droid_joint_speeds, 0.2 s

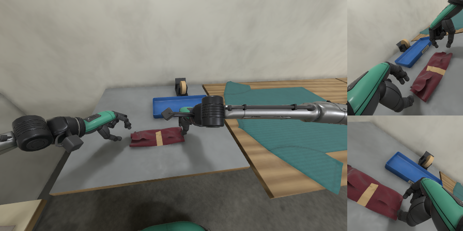R joints 102 54 -99 131 46 -71 87, 476 -91 63, 4 12 -99, 100 2 4, 17, tips 15 24 124, 16 70 126, 6 43 74, -10 40 66, -21 39 59. L joints 63 79 -64 131 66 -30 27, 473 138 73, 14 -34 -93, -80 51 -31, 36, tips 15 -21 124, 24 -72 126, 6 -72 125, -10 -40 66, -22 -39 59. Torso joints 182. Base. Camera 177 -11 430, 71 -11 -69, -12 -99 3

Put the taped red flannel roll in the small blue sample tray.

[0.00, 0.00, 0.00, 0.00, 0.00, 0.00, 0.00, 0.82, 0.000, 0.000, 0.000, 0.000, 0.000, 0.000, 0.000, 0.000, 0.000, 0.000, 0.000, 0.000, 0.000, 0.000, 0.000, 0.00, -0.18, 0.10, 0.13, -0.69, -0.57, 0.94, 0.63, 0.000, 0.000, 0.000, 0.000, 0.000, 0.000, 0.000, 0.000, 0.000, 0.000, 0.000, 0.000, 0.000, 0.000, 0.000, 0.000, 0.000, 0.000, 0.00]
